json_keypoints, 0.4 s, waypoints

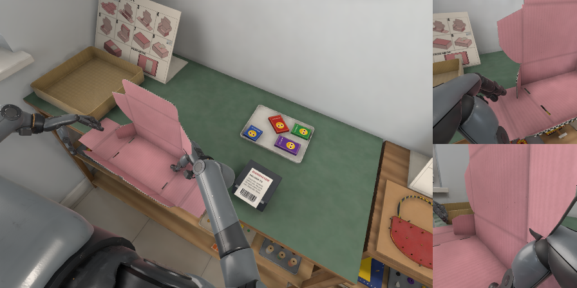R 493 11 28, -12 70 -71, 83 46 31, 61, tips 17 9 121, 27 86 124, 6 86 124, -16 86 121. L 415 305 46, 3 -56 -83, -97 19 -16, 96, tips 17 13 122, 29 -104 124, 6 -106 125, -18 -107 121. Base. Camera 90 -268 773, 56 18 -81, 39 -92 7
{"right": {"points": [507.1, -72.2, 112.6, 459.0, -7.3, 15.0, 526.2, 30.0, 40.3], "thumb": [17.3, 8.6, 120.7], "index": [27.1, 86.0, 124.2], "middle": [5.6, 86.2, 124.2], "ring": [-16.1, 86.1, 121.1]}, "left": {"points": [411.5, 372.6, 145.0, 358.5, 316.4, 36.4, 470.8, 294.1, 55.1], "thumb": [16.6, 13.0, 121.6], "index": [28.9, -104.5, 124.0], "middle": [5.6, -106.5, 124.7], "ring": [-18.0, -107.2, 121.0]}, "base": [0.0, 0.0, 0.000]}

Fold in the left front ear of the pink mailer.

{"right": {"points": [504.7, -72.5, 102.2, 453.2, -11.4, 1.8, 527.9, 31.2, 30.4], "thumb": [4.3, -2.4, 118.7], "index": [27.1, 82.9, 125.2], "middle": [5.6, 86.4, 124.3], "ring": [-15.9, 86.3, 121.1]}, "left": {"points": [392.8, 360.0, 132.8, 352.8, 278.7, 35.1, 467.5, 286.2, 50.7], "thumb": [16.7, 13.2, 121.5], "index": [29.3, -106.2, 124.0], "middle": [5.6, -106.7, 124.7], "ring": [-18.4, -106.6, 120.9]}}
